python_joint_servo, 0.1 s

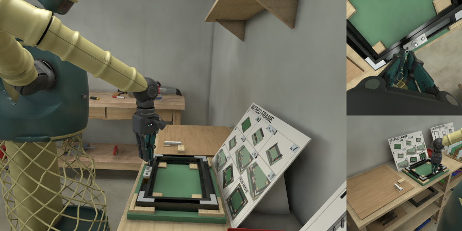R joints 139 54 26 120 -75 -60 -90, 621 -354 955, 0 0 -100, -69 -72 0, 7. Torso joints 654. Camera 814 -1078 1294, -13 96 -25, 99 14 3
arm.servo_j([2.419, 0.946, 0.461, 2.090, -1.312, -1.049, -1.572])
arm.gripper.move(0.007)
torso.move(0.654)

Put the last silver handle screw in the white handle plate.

arm.servo_j([2.420, 0.953, 0.449, 2.093, -1.324, -1.046, -1.574])
arm.gripper.move(0.000)
